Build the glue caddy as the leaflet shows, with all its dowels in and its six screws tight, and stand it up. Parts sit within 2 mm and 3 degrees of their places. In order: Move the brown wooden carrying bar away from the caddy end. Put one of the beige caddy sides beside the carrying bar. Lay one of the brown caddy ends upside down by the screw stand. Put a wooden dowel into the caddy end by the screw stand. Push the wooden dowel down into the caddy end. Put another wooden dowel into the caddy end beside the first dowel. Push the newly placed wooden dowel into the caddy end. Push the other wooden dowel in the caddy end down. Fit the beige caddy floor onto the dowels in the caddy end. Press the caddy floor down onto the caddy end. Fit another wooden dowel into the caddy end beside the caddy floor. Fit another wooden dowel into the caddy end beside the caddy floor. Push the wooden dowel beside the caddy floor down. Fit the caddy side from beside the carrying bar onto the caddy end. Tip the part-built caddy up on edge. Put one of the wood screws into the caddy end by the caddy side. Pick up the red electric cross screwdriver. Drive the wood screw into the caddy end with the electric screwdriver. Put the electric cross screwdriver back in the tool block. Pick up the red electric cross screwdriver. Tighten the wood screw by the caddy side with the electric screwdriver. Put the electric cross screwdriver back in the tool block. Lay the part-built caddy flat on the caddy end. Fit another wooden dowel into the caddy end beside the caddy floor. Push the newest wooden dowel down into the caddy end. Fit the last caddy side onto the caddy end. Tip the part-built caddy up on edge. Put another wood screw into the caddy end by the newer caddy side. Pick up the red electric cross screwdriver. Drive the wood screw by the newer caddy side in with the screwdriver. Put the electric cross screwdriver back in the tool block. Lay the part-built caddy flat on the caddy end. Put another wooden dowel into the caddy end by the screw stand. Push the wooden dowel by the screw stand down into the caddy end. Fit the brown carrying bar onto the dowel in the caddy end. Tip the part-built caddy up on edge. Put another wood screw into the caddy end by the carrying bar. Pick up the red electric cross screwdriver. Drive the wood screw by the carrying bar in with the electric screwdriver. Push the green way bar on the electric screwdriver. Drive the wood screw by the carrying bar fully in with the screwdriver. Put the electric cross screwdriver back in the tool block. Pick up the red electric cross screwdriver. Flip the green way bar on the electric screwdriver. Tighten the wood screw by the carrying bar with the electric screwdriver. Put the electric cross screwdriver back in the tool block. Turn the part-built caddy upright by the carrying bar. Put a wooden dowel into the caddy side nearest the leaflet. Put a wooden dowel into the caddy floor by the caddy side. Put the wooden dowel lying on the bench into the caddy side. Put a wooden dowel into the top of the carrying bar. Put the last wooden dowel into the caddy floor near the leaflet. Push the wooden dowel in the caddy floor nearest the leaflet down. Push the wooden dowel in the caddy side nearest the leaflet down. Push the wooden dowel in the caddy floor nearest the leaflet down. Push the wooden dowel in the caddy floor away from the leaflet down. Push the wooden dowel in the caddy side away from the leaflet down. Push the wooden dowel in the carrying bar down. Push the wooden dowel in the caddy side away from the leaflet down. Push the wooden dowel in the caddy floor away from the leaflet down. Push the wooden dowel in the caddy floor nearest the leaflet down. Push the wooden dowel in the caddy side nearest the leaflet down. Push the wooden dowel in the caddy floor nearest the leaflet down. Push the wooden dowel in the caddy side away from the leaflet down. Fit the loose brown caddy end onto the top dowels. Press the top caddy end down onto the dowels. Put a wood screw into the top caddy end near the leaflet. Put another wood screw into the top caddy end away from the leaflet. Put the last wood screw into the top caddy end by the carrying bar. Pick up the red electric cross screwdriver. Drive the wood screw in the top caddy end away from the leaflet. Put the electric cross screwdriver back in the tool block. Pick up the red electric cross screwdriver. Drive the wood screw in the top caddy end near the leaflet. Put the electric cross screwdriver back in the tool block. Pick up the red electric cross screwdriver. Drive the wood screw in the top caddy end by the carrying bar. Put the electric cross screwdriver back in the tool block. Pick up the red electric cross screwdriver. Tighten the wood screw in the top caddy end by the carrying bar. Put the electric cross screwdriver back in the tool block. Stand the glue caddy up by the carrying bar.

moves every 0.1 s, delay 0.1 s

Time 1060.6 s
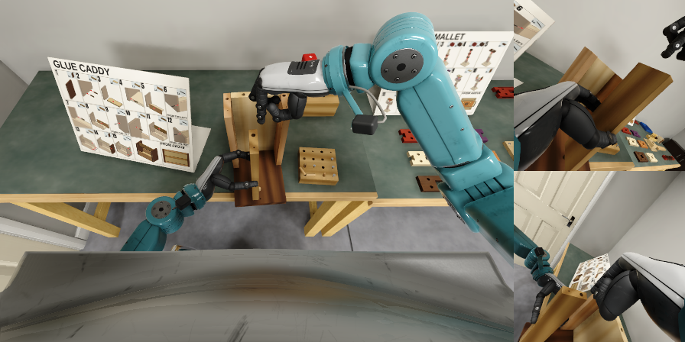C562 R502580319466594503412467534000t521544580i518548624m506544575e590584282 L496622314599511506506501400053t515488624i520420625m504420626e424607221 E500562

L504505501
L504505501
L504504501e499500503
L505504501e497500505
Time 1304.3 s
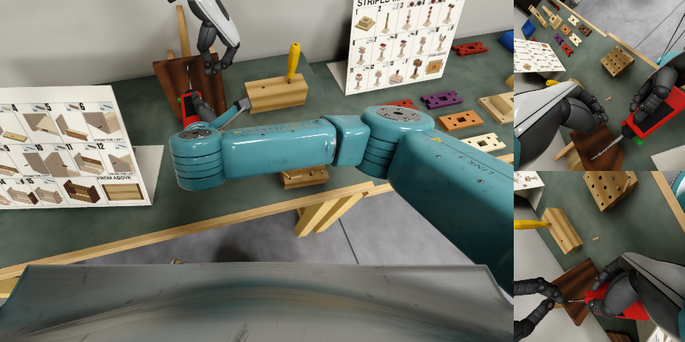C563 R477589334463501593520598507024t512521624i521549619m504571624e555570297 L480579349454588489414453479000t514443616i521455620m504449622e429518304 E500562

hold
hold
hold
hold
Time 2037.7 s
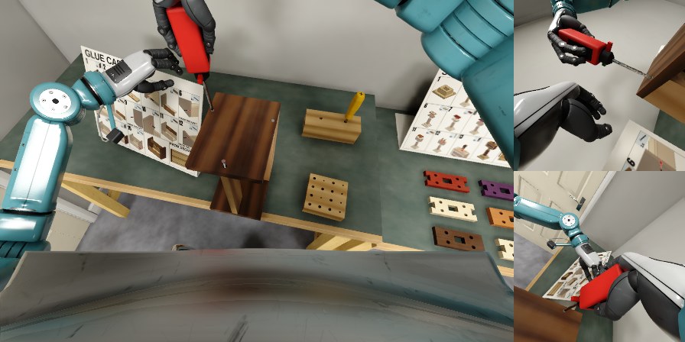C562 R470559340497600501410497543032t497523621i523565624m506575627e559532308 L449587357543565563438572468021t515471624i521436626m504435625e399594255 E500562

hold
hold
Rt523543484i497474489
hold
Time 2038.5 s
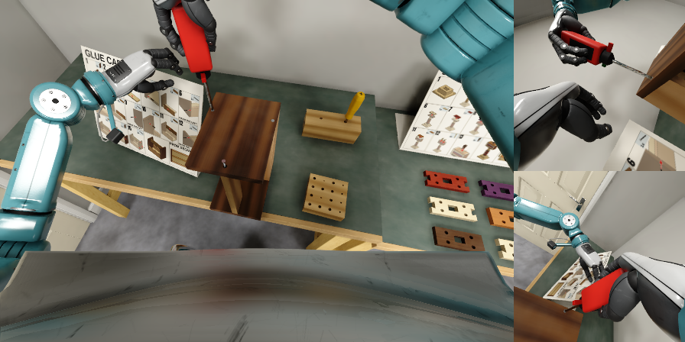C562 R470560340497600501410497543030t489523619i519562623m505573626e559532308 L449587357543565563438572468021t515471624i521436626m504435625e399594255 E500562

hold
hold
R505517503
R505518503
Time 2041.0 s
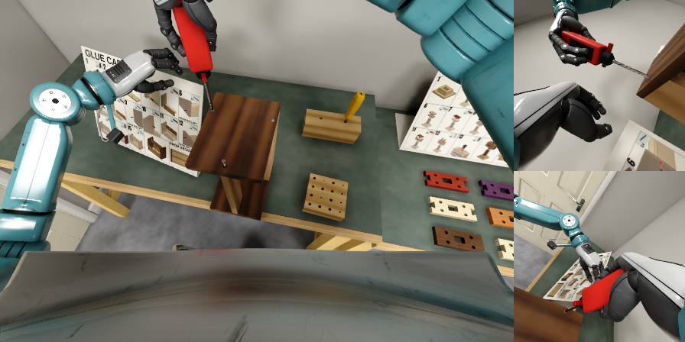C562 R470560340496600501410496543029t488523618i519562623m506573626e559532309 L449587357543565563438572468021t515471624i521436626m504435625e399594255 E500562

R505512503
R505510503
R505507502
R504505501
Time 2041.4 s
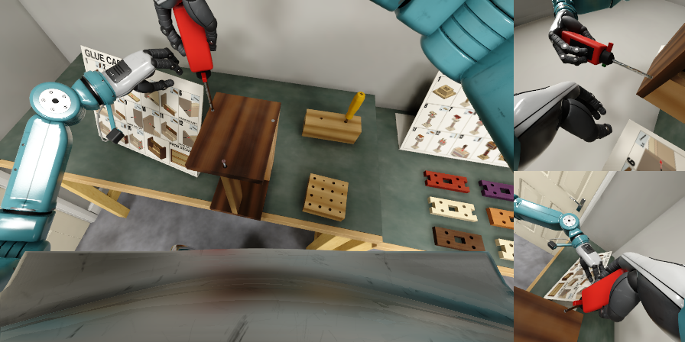C562 R470560340497600500410497543029t489523618i519562623m506573626e559532308 L449587357543565563438572468021t515471624i521436626m504435625e399594255 E500562

R503505501
hold
hold
R503505501
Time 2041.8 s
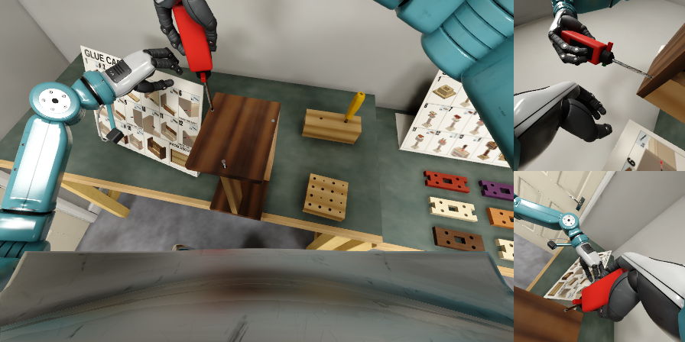C563 R475558341497600500410498543030t490522619i519563624m505573626e564531310 L454586358542565563438572468021t515471624i521436626m504435625e404593256 E500562

R503503501t526544485i501474488m499478492
R503502501
R502500501
R501498500t521544484i496475489 L499500496
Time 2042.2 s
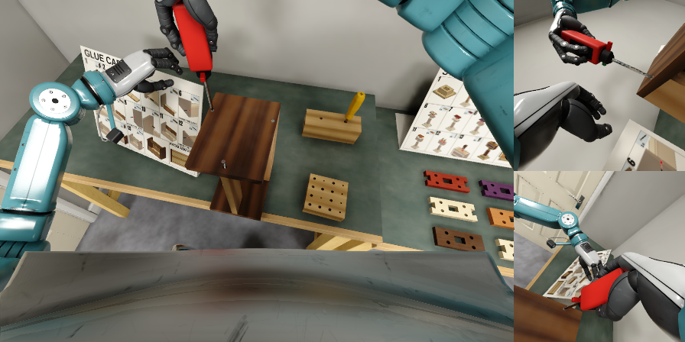C564 R475558341499600501410498544031t494522620i524562624m505573626e564530310 L454586358542565563438572468021t515471624i521436626m504435625e404593256 E500562

R501496499 L498499491
R501491498 L497498485
R501488498 L497497481
R500487499 L497497480
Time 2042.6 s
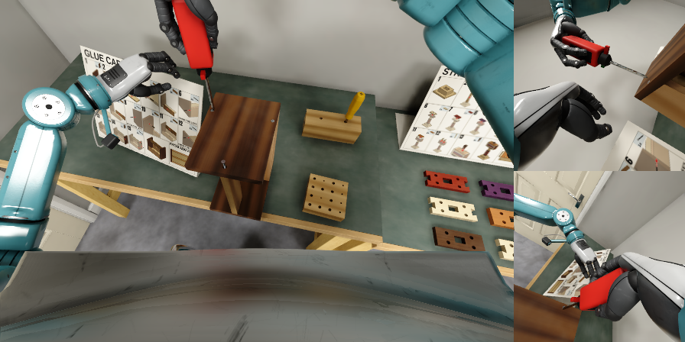C564 R476556341500600500411500545030t495521621i527560624m505573626e563529310 L453585353542565563438572467021t515471624i521436626m504435625e402593252 E500562

R499487500e498489499 L497498480
R499489500 L498499480
R500490500 L498500479
R500492500t519544484m500478492 L499501479
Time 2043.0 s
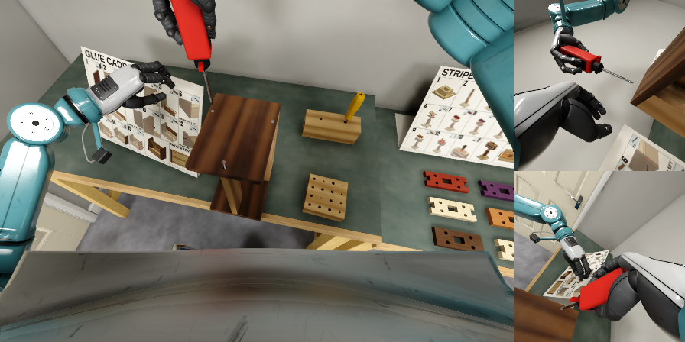C564 R476551341500600500411500545030t495521621i528560624m505573626e562525309 L451585344542565563438572467021t515471624i521436626m504435625e399593242 E500562

R500494500 L500501480
R500497500t519545483 L500501480
L499501481
L499501484
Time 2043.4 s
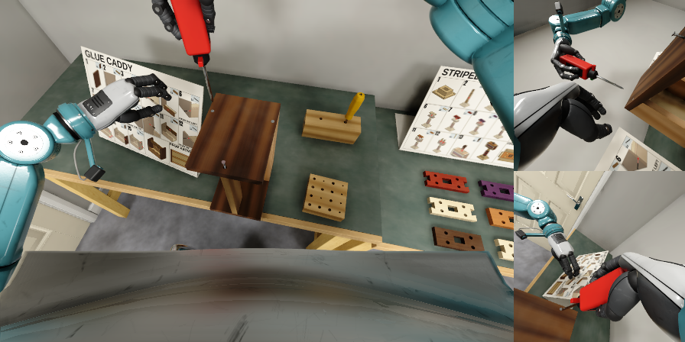C564 R476550341500600500411500545029t493522620i528559623m508573627e562524309 L451585336542565563438572467021t515471624i521436626m504435625e398592235 E500562

Ri492477488m498479492 L500501487
L500500491
R500499500 L500500494
L500500497
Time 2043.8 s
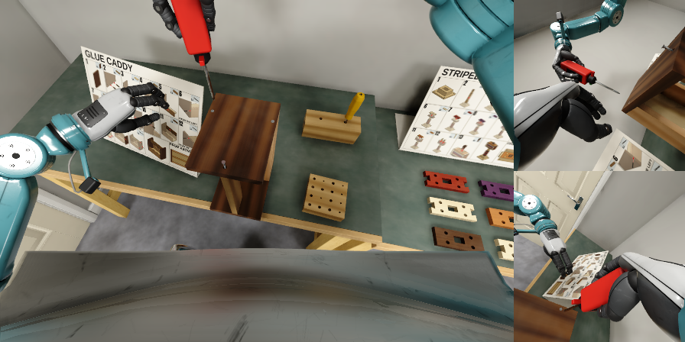C564 R476550341500600500411500545028t491523619i523560624m508572627e562524309 L451585331542565563438572468021t515471624i521436626m504435625e398592229 E500562

hold
hold
R507497502
R515494505
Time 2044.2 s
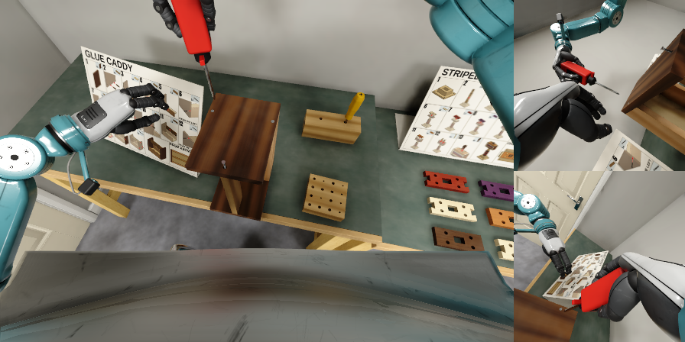C564 R476549342500600500411500545028t491523619i523560624m508572627e563524309 L451585331542565563438572468021t515471624i521436626m504435625e397592229 E500562

R523494508 L501500499
R528495510500501500500
R531499511501505500500
R530504512501509499500
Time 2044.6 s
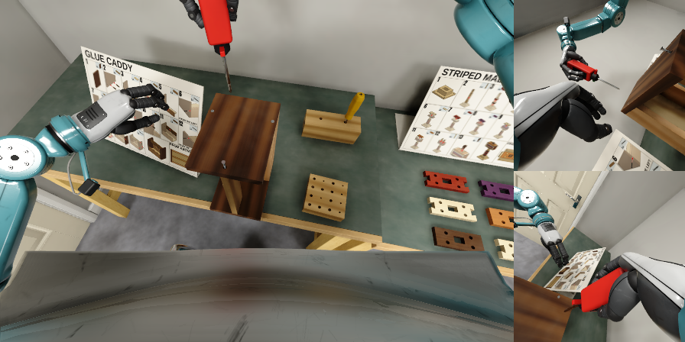C564 R486548345500600500411500546028t491523619i523560624m508572627e569525309 L451585330542565563438572468021t515471624i521436626m504435625e397592228 E500562

R529509511501512499500
R527511509501514500500
R526512509501514500500e523503495
R526512511501514499500e520502495 L500500500
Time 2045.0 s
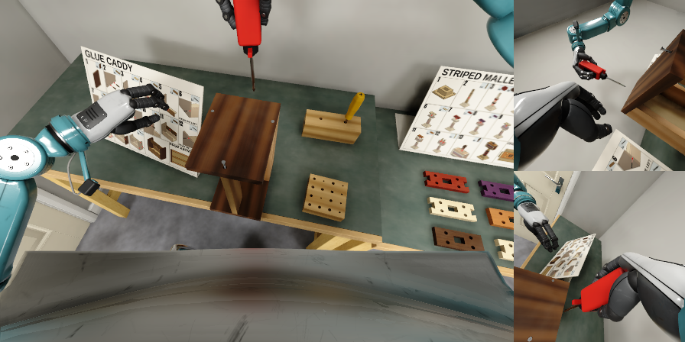C564 R500553350500600502423499564028t491523619i523560624m508572627e582527307 L451585330542565563438572468021t515471624i521436626m504435625e398592228 E500562

R527512512501514499500e518504495
R528513513501514500500e519506494
R528513513501514500500e518505494
R527513513501514499500
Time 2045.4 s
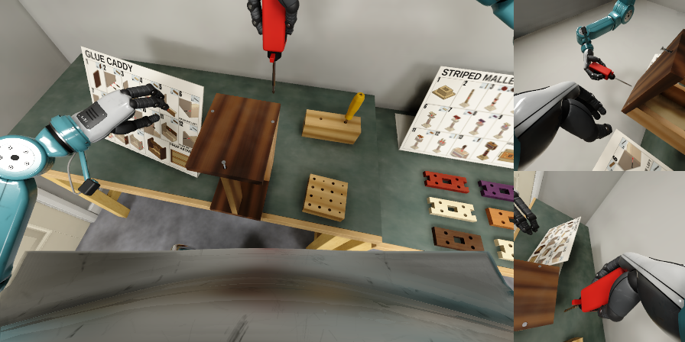C564 R512559356501600503438498578028t490523619i523560624m508572627e590530305 L451586330542565563438572468021t515471624i521436626m504435625e398592228 E500562

R527513512502514499500
R527512512502514499500
R527513512501514500500
R526512513501514500500t524544485m498481493
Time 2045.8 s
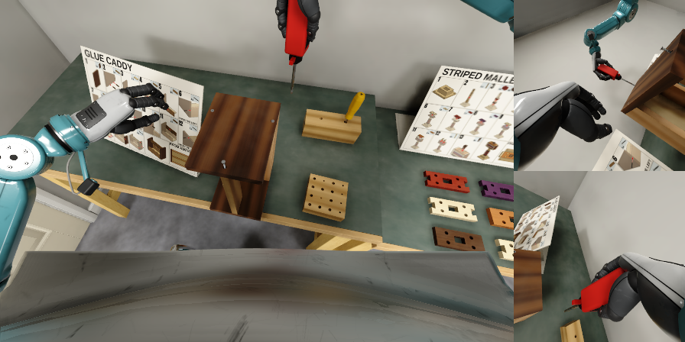C564 R524564361502600504456497590028t491523619i523560624m508572627e596532302 L451585330542565563438572468021t515471624i521436626m504435625e397592229 E500562

R526513512501514499500
R527514511501514499500
R526514510502514499500
R526514510502514499500
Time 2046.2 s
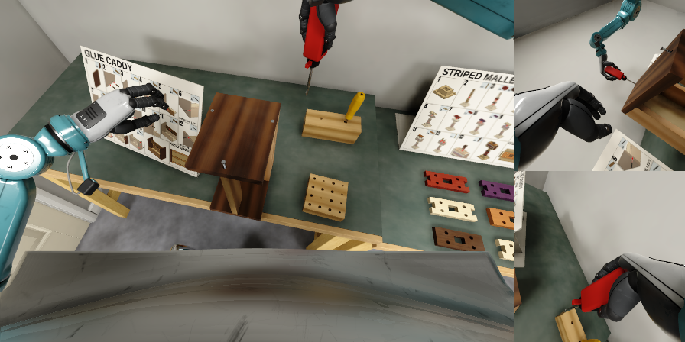C564 R534570366504600505473496596029t491522619i523561624m507572627e599534301 L451585330542565563438572468021t515471624i521436626m504435625e397592229 E500562

R525515511501514500500
R525517512501513500500e505505496
R522522513501512499500e503506497
R518525513501511499500
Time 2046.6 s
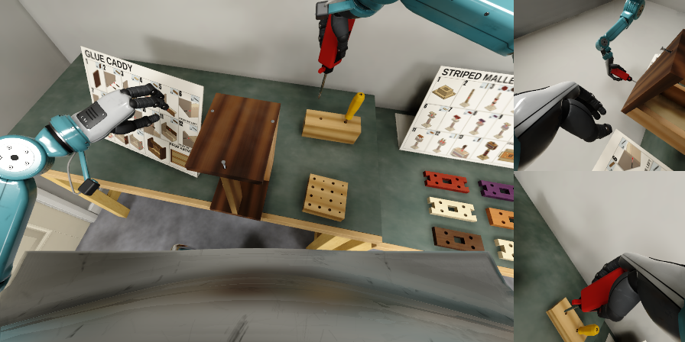C564 R545578371505600506493494600029t491522619i523561624m507572627e602538299 L451585330542565563438572468021t515471624i521436626m504435625e397592228 E500562

R515528514501510499500
R514527515502509500500
R514528515501509500500
R514528515501509500500
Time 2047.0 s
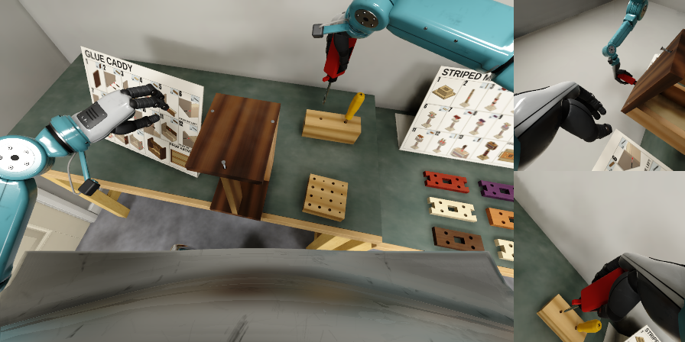C564 R551590377506600507508493599029t491522619i523561624m507572627e600543299 L451585330542565563438572467021t515471624i521436626m504435625e398592228 E500562

R512529514501508500500
R510530510501507499500
R506527506501505499500e493510501
R503522504e495507500
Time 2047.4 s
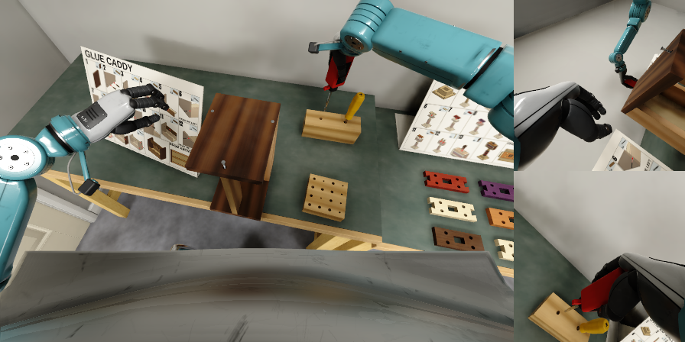C564 R556604383508599507520492598029t491522619i523561624m507572627e596550300 L451585330542565563438572467021t515471624i521436626m504435625e397592228 E500562

R501515502
R500510500
R500504499
hold
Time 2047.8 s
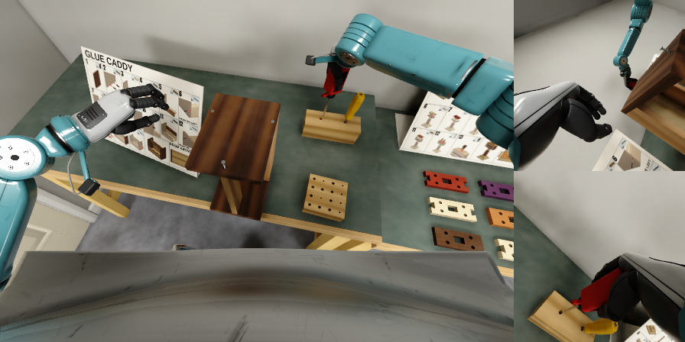C564 R557610383508599507520492598029t491523619i523561624m507572627e594552300 L451585330542565563438572468021t515471624i521436626m504435625e397592229 E500562

hold
R500499500
hold
R499500500
R497501499
R496502498
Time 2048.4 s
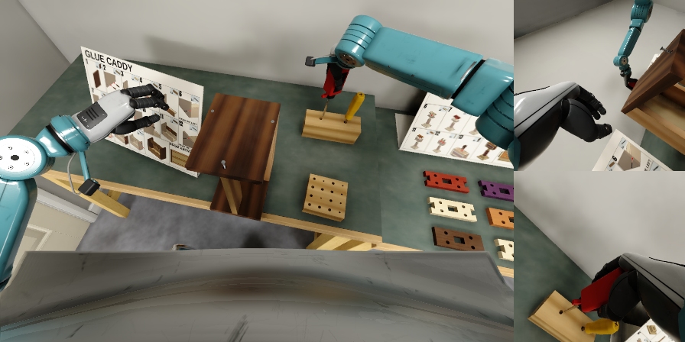C564 R557610383508599507520492598029t491523619i523561624m507572627e594552300 L451585330542565563438572468021t515471624i521436626m504435625e397592228 E500562

R497501498
hold
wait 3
R499502500t523538489i497479491m499483494
R499504500t523534492i497482492m499484495
